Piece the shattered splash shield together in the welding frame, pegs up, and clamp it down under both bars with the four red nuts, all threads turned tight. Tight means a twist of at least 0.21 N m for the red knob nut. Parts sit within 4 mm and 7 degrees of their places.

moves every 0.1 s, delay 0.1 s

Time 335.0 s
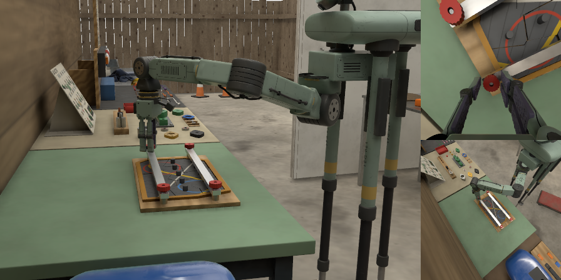C513 R452593631500600499483499401040e524534577

R500500501501444500500e499507498
R500501500500444500500
R500500500500445500500
R500499500500444501500e499503499
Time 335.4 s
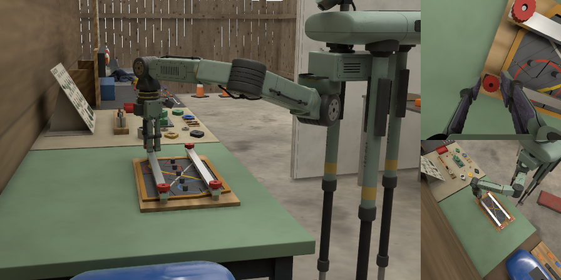C513 R452593631500600500563500422040e524534577

R500500499500445500500
R499501500500445500500
R500500501500445500500e499501500
R500499500500445500500
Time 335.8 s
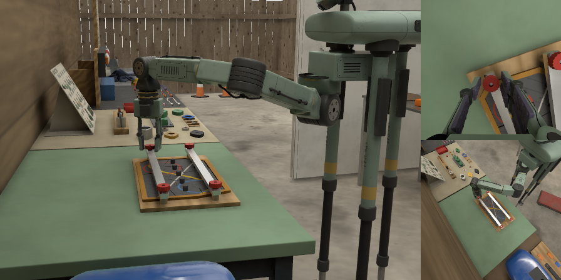C513 R451593631500600500600500496040e524534577

R500500499500449500500
R500500500500468500500
R500500500500489500500
hold
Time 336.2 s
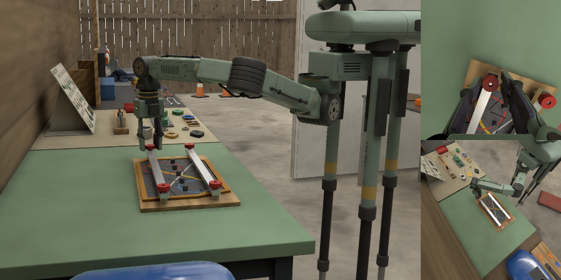C513 R452593631500600500585500552040e524533577

hold
hold
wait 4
R501501500500512500482e500500500
R500501500500526500500
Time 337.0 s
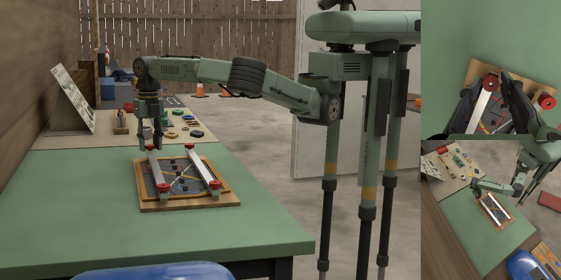C513 R452593631500600500586500551040e524533578

R500500500500539500500
R500500501500550500500e498510497
R501500502500555500500
R501500501500555500500e498510498
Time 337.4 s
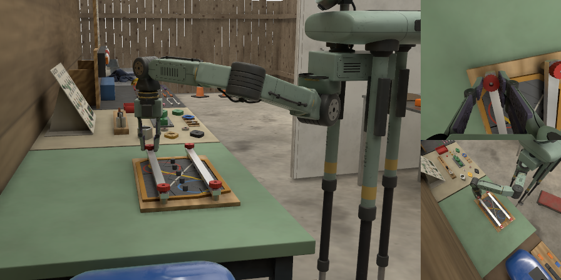C513 R451593631500600500599500490029e524536577

R501500501500557500500
R501500501500557500490e497510499
R501500501500555499500
R501500501500555499500e498509499
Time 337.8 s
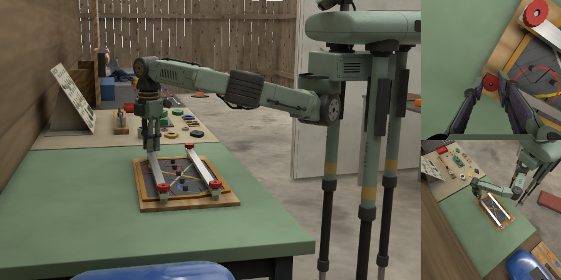C513 R451593631499600500558500418029e523541576

R501500501500556499500
R501500501500556499500e498508500
R501500501500555499500
R501500500500556500500e498506500
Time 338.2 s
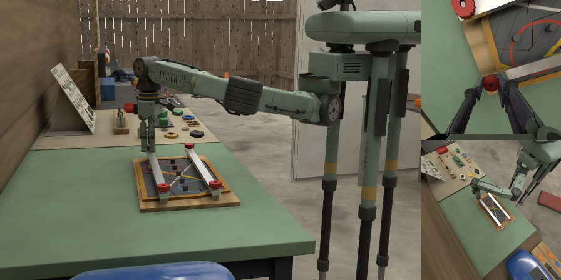C513 R452593631500600500478500403028e522545575

R501500500500555500500
R501500500500555500500e498506500
R500500500500556500500
R500500500500556500500e498505501
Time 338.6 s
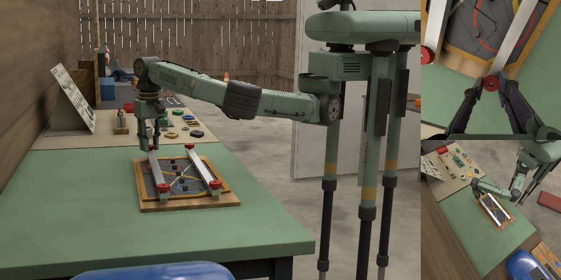C513 R452593631500600500413500451028e521548575

R500500500500556500500
R500500500500556500500e498501501
R500500501500556500500e502490500
R500500501500556500500
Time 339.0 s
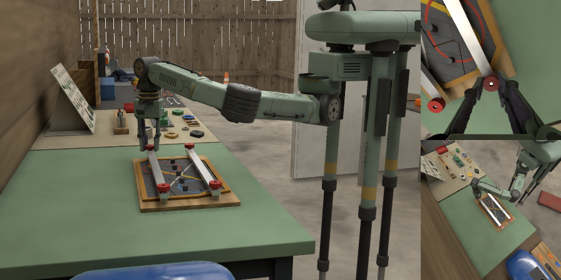C513 R452593631500600500406500534028e521551575

R500500501500555500500e498502501
R500500501500556500500
R500500501500556500500e498505501
R500500501500555500500
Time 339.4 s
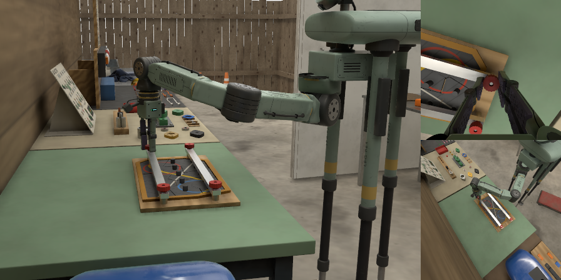C513 R452593631500600500462500592028e521550575

R500500501500556500500e498505501
R500500502500553500500
R500500502500533500500e499501501
R500500502500512500500
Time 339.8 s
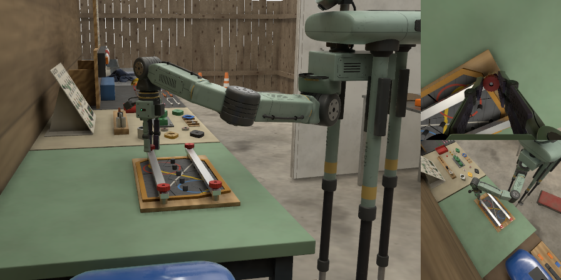C513 R452593631500600500537500593028e520553575

hold
hold
R500500500
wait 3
R500500501500488500515
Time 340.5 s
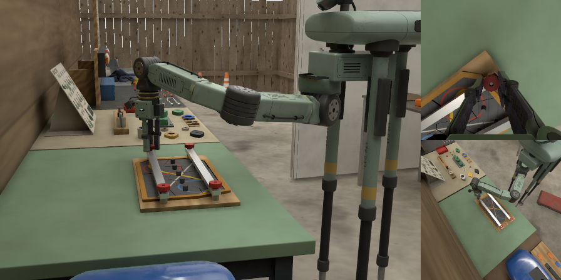C513 R452593631500600500541500591028e520552575

R500501502500475500511
R500501502500461500500e503485500
R500501500500449500500e505477500
R501501499500446500500
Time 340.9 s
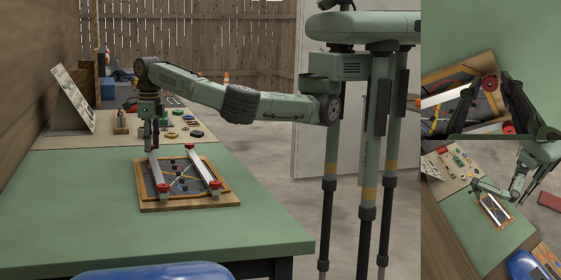C513 R452593631500600500507500600040e520550576

R501501500501444500500e502492500
R500501500501445500500e503490500
R500501500500445500500
R500501500500444500500e502491501
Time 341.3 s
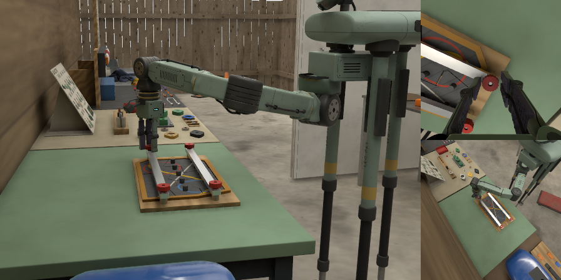C513 R452593631500600500432500573040e522544576

R500501500500444500500
R500500500500443500500
R500499500500444500500
R500500500500445500500e502492501
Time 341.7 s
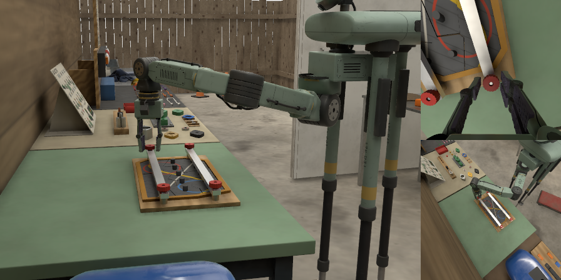C513 R452593631500600500400500496040e522541576

R500500500500445501500
R500499500500445501500e503490501
R501501500500445500500
R500501500501445500500e503489502
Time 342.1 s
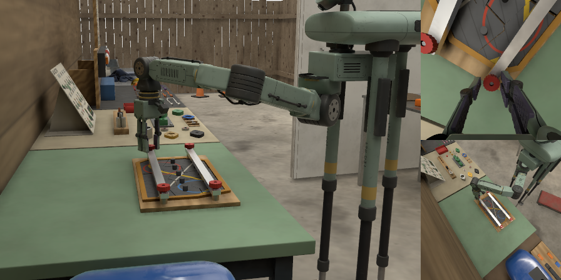C513 R452593631500600499436499423040e523537577

R500501500501445500500
R500501500500444500500
R501501501501445500500e498506499
R500501500501444500500
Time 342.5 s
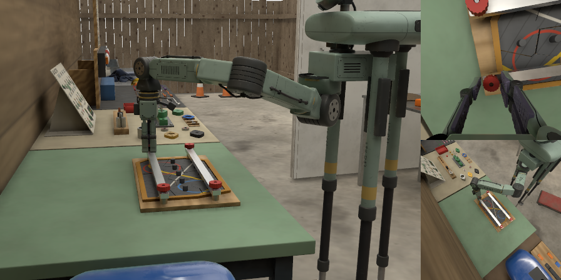C513 R452593631500600499514499401040e524533578

R500501499501444500500
R500501501500444500500e499503499
R500501501500444500500
R500501500500444500500
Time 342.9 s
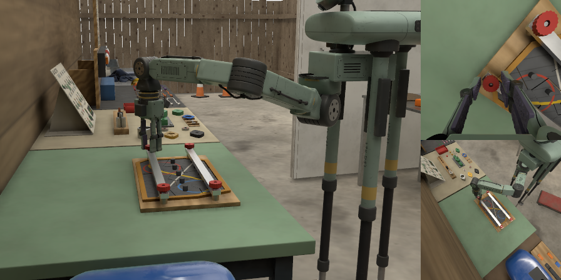C513 R452593631500600500583500445040e524535577

R500501500500444500500e500503499
R500500501501445500500
R499500500501447501500
R500499499500467501500
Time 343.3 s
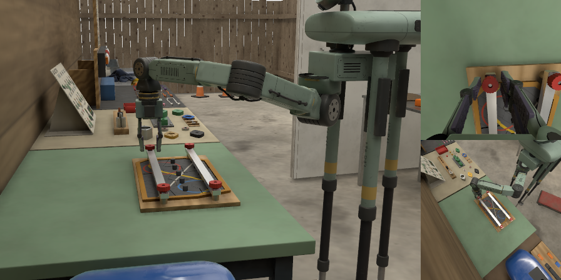C513 R452593631500600500597500526040e524535577

R500499500500488500500
R500500500
hold
R500500500500503500477
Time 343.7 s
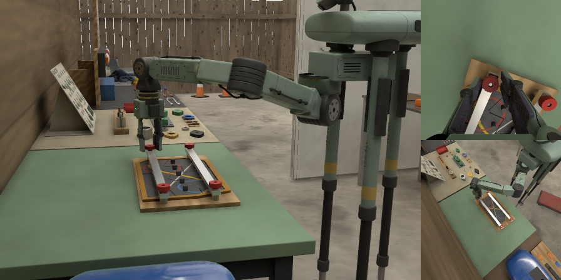C513 R452593631500600500585500553040e524534577

R500500500500512500500e499500501
R500500500500525500500
R500500500500540500500
R501500501500551500500e497510498
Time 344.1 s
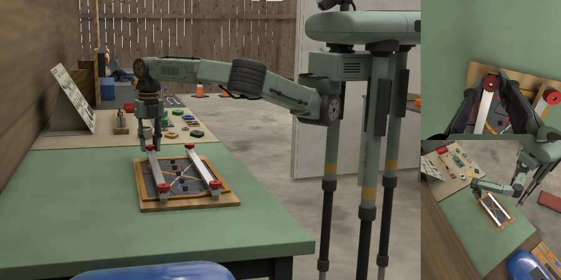C513 R451593631500600500593500536030e524535577

R501500501500556500500
R501501501500557500500e498510498
R501501501500558500500
R500501501500558500500e497511499
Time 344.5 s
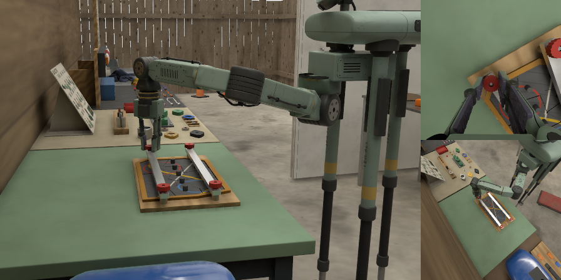C513 R452593631500600500590500457029e523539576

R500501501500557499500
R500501501500557499500e498510499
R500501501500558500500
R500501501500557500500e499507499
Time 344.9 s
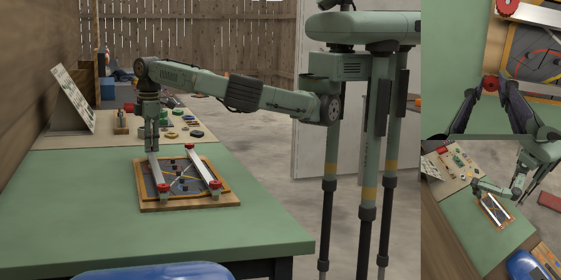C513 R452593631500600500526500403029e522544576

R500501501500558500500
R500502501500558500500e498508500
R500502501500556500500
R500502501500557500500e498507500
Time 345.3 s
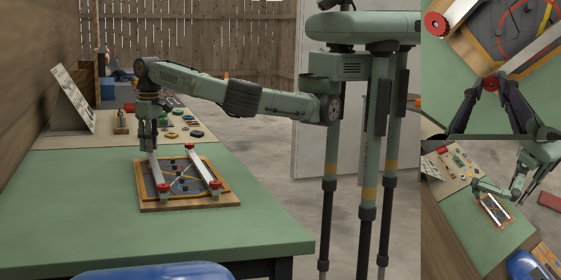C513 R452593631500600500443500418029e521547575

R500502501500557500500
R500502501500558500500e498508500
R500502502500557500500
R500502502500556500500e502492500
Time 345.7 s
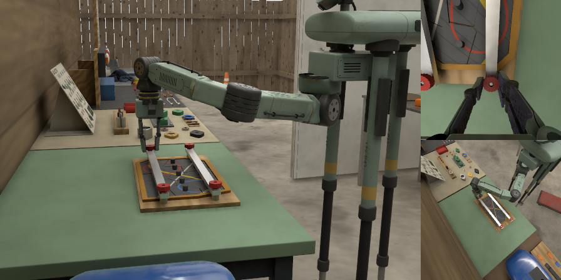C513 R452593631500600500401500489029e520550575

R500502501500552500500e502490500
R500502501500543500500e500499500
R500502502500535499500
R501502503501527499500
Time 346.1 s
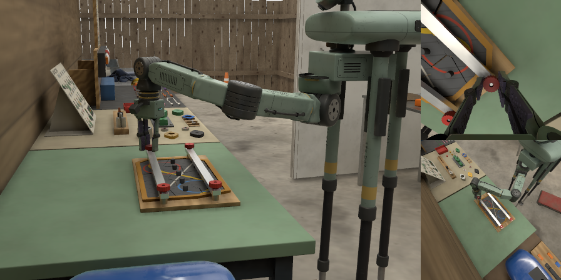C513 R451593630499600499419500558029e521549575

R502502503501516499500
hold
hold
R500500500500500500500
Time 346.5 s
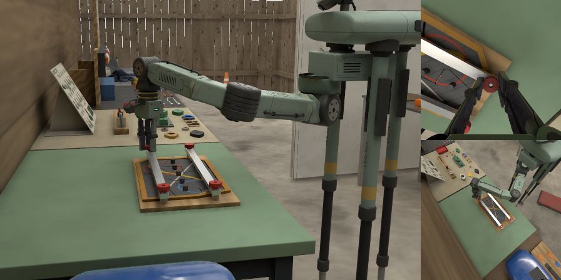C513 R451593630500600499434500575028e520550575

hold
hold
hold
R500500500
hold
hold
hold
R500500500500500500538
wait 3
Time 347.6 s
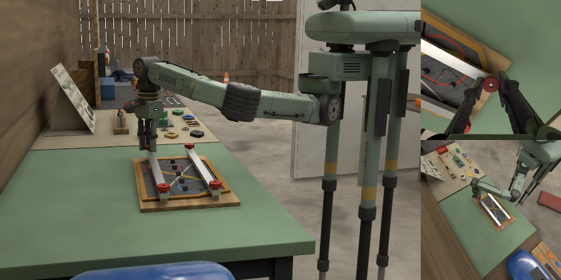C513 R451593630499600499434500575032e520550575

hold
hold
hold
hold
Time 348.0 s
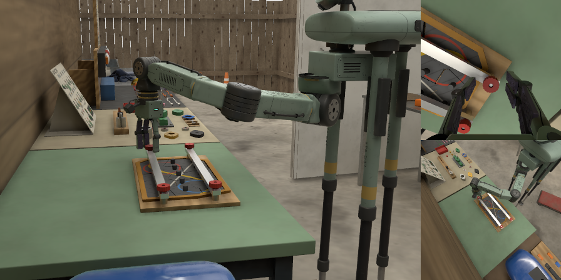C513 R451593630499600499434500575065e521550575

hold
R501494501500502500500
R502487502501503499500e501489502
R502475502e503474504
